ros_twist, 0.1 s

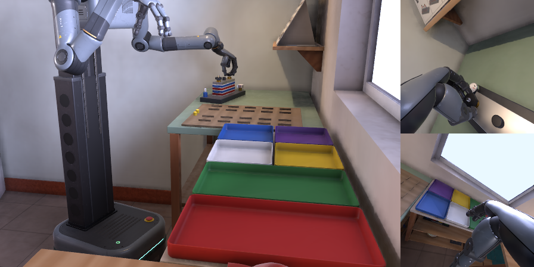R 453 -247 1161, 0 0 -100, 100 0 0, 96, tips 17 -13 122, 29 106 123, 6 107 125, -18 107 121. L 335 615 927, 1 0 -100, -50 -87 -1, 25, tips 18 -25 123, 26 -69 125, 6 -65 124, -14 -43 56. Base. Camera 1195 -1297 1198, -46 85 -28, 88 47 0

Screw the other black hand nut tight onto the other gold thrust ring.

right_twist: {linear: {x: 0.000, y: 0.000, z: 0.000}, angular: {x: 0.00, y: 0.00, z: 0.00}}
right_gripper: {position: 0.096}
right_thumb: {thumb_x: 0.000, thumb_y: 0.000, thumb_z: 0.000}
right_index: {index_x: 0.000, index_y: 0.000, index_z: 0.000}
right_middle: {middle_x: 0.000, middle_y: 0.000, middle_z: 0.000}
right_ring: {ring_x: 0.000, ring_y: 0.000, ring_z: 0.000}
left_twist: {linear: {x: 0.000, y: 0.000, z: 0.000}, angular: {x: 0.00, y: 0.00, z: 0.00}}
left_gripper: {position: 0.028}
left_thumb: {thumb_x: -0.005, thumb_y: 0.022, thumb_z: 0.003}
left_index: {index_x: 0.001, index_y: -0.012, index_z: 0.002}
left_middle: {middle_x: 0.000, middle_y: -0.016, middle_z: 0.002}
left_ring: {ring_x: 0.000, ring_y: 0.000, ring_z: 0.000}
cmd_vel: {linear: {x: 0.000, y: 0.000}, angular: {z: 0.00}}
